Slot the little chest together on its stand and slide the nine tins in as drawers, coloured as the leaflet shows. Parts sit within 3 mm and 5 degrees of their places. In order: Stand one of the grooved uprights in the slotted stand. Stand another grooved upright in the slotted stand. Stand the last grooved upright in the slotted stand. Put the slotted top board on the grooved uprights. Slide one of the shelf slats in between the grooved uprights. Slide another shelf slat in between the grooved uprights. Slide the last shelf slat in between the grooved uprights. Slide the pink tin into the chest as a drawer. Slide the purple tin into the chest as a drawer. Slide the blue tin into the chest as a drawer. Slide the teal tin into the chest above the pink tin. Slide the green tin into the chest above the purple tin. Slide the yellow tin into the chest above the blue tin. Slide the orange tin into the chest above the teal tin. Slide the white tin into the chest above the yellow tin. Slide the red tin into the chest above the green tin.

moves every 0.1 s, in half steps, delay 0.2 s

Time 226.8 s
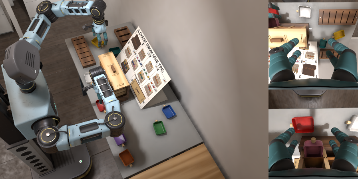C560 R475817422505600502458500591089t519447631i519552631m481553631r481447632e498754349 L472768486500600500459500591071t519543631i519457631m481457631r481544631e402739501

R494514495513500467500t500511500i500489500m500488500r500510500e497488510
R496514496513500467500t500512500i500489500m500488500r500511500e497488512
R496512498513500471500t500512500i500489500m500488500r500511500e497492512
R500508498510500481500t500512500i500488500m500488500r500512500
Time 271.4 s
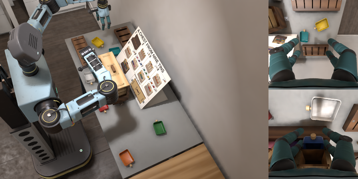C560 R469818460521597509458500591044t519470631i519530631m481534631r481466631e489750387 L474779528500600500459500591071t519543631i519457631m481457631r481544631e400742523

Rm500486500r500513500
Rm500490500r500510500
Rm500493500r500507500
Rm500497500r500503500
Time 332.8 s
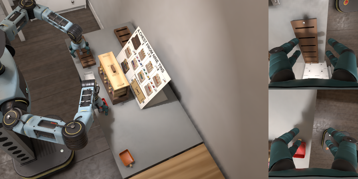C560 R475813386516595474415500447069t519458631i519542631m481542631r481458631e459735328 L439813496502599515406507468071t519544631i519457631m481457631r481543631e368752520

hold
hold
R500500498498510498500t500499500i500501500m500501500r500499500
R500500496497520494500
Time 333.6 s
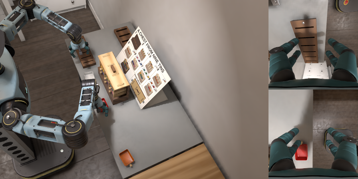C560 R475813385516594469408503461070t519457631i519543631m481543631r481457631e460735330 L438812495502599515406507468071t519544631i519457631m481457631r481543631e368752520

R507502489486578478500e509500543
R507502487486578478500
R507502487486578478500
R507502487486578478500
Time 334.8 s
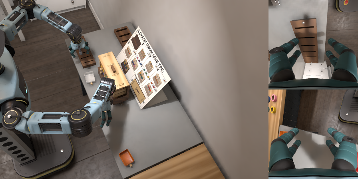C560 R479813378483581444448541575070t519457631i519543631m481543631r481457631e463739343 L438812496502599515406507468071t519544631i519457631m481457631r481543631e368752520

R512500481484578480500e500508498
R513500477484578480500e500504496
R517500474480578482500
R519498470478576481500
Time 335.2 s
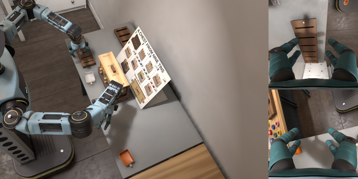C560 R481814376468580449493552585070t519457631i519543631m481543631r481457631e463740342 L438812496502599515406507468071t519544631i519457631m481457631r481543631e368752520

R522498464476576483500
R524496462475576485500
R524496460475576485500
R526496461475576485500
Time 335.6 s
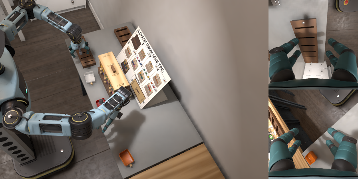C560 R484813371454578456536561571070t519457631i519543631m481543631r481457631e463742341 L438812496502599515406507468071t519544631i519457631m481457631r481543631e368752520

R524498460473576485500e497508488
R524496460473576485500e499508488
R524496460473576485500e496502485
R524496460475576485500e494504479
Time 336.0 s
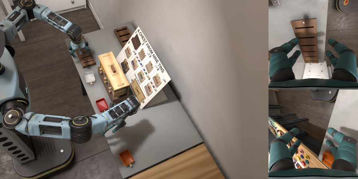C560 R489813365444576469567565537070t519457631i519543631m481543631r481457631e463744338 L438812495502599515406507468071t519544631i519457631m481457631r481543631e368752520

R524496460475578485500
R522496460475578485500
R522496460473576485500
R522494462473576485500
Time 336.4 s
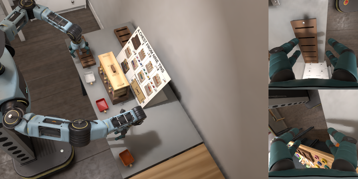C560 R494813359439578484579560493070t519457631i519543631m481543631r481457631e462744334 L438812495502599515406507468071t519544631i519457631m481457631r481543631e368752520

R522494462473576485500
R520496464475574485500e488506458
R518498466479566488500e486508460
R515498469481558490500
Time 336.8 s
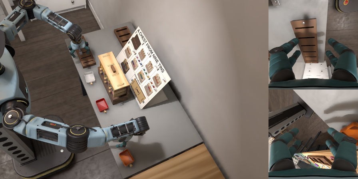C560 R498812352443582499571549450070t519457631i519543631m481543631r481457631e461744328 L438812495502599515406507468071t519544631i519457631m481457631r481543631e368752520

R513500475485546492500
R512502483489536495500
R505502489
hold
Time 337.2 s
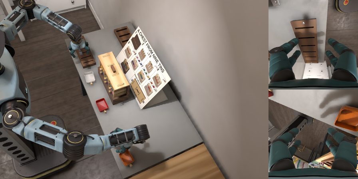C560 R501812348448585508554539426070t519457631i519543631m481543631r481457631e459745322 L438812495502599515406507468071t519544631i519457631m481457631r481543631e368752520

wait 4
R498498502
R496498502
hold
R496498502
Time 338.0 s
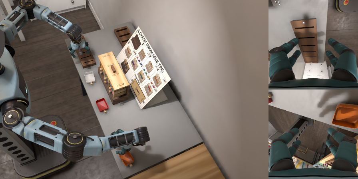C560 R502813347450586510548537420070t519457631i519543631m481543631r481457631e458745321 L438812495502599515406507468071t519544631i519457631m481457631r481543631e368752520

R498498502500502500500
hold
hold
R501500494496508498500
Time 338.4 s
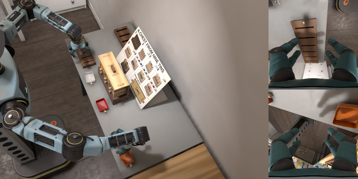C560 R502812347450586510547537420070t519457631i519543631m481543631r481457631e458745321 L438812495502599515406507468071t519544631i519457631m481457631r481543631e368752520

R503502490494518497500
R508504485492524497500
R508504485492528497500
R508504485492528497500
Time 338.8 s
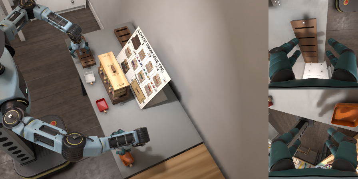C560 R503813346452587511543535416070t519457631i519543631m481543631r481457631e458745320 L438812495502599515406507468071t519544631i519457631m481457631r481543631e368752520

R507504487492528497500
R509504487492526497500
R510506485490526497500
R510506485490528497500
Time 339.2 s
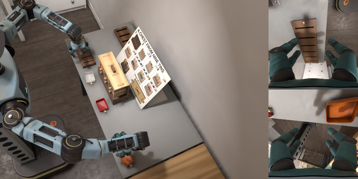C560 R505814344455588515529530409070t519457631i519543631m481543631r481457631e457746319 L438812495502599515406507468071t519544631i519457631m481457631r481543631e368752520

R508504485490528497500
R507504487492528495500
R507504487492526495500
R509504487492526495500
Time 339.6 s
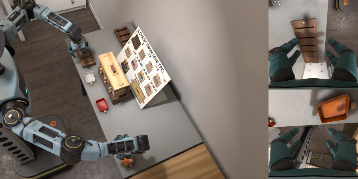C560 R507815341459590517514525404070t519457631i519543631m481543631r481457631e457746318 L438812495502599515406507468071t519544631i519457631m481457631r481543631e368752520

R510504485492526497500
R510504485492528497500
R507504487492528497500
R507504487490528497500
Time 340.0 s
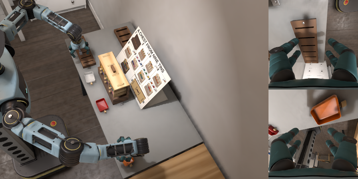C560 R509816339463591519501521402070t519457631i519543631m481543631r481457631e456746316 L438812495502599515406507468071t519544631i519457631m481457631r481543631e368752520

R507504487490528497500
R510504485492526497500
R509504487492526497500
R509504487492526497500e493514491
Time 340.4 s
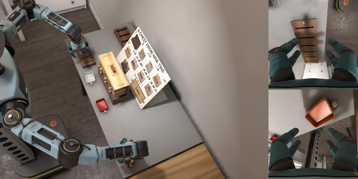C560 R511817336469593520483515403070t519457631i519543631m481543631r481457631e455747314 L438812495502599515406507468071t519544631i519457631m481457631r481543631e368752520

R507504487490528497500e493510491
R508506485490528497500
R508504485492528495500
R509504487492526495500
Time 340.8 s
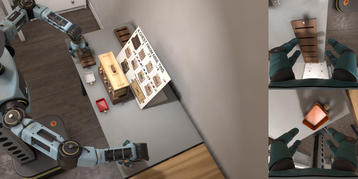C560 R513819334473594520467511406070t519457631i519543631m481543631r481457631e454748313 L438812495502599515406507468071t519544631i519457631m481457631r481543631e368752520

R509504487492526497500
R509504487492528497500
R509504487490528497500
R507504487490528497500
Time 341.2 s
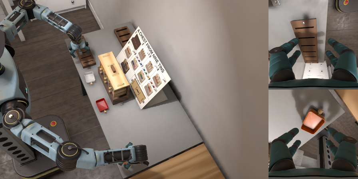C560 R515819332478595520455508411070t519457631i519543631m481543631r481457631e453748311 L438812495502599515406507468071t519544631i519457631m481457631r481543631e368752520

R507504487490526497500
R507504487492528497500
R507504487492526497500
R509504487492528495500
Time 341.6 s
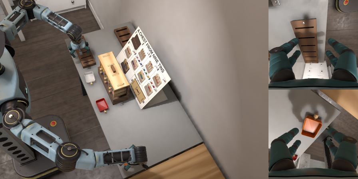C560 R517821329482597518441504420070t519457631i519543631m481543631r481457631e453748311 L438812495502599515406507468071t519544631i519457631m481457631r481543631e368752520

R509504487492528495500
R509504487490528497500
R507504487490526497500
R507506487492526497500
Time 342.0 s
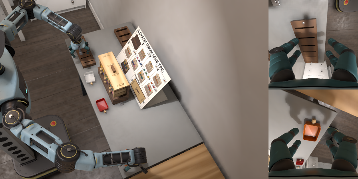C560 R520822327488598516427502432070t519457631i519543631m481543631r481457631e453748310 L438812495502599515406507468071t519544631i519457631m481457631r481543631e368752520

R507504489492524497500
R505502490494520497500
R503500494494514497500
hold
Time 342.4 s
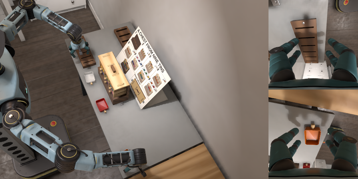C560 R522823325491599514418500442070t519457631i519543631m481543631r481457631e452749310 L438812495502599515406507468071t519544631i519457631m481457631r481543631e368752520

hold
hold
hold
R498508502
R498520502
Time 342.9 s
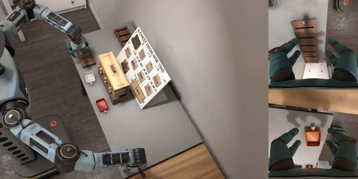C560 R522823324493599512415500447070t519457631i519543631m481543631r481457631e452748310 L438812495502599515406507468071t519544631i519457631m481457631r481543631e368752520

R498536502502500500500
R498546502e514516520
R498548502
R498542502t500506500i500494500m500494500r500505500
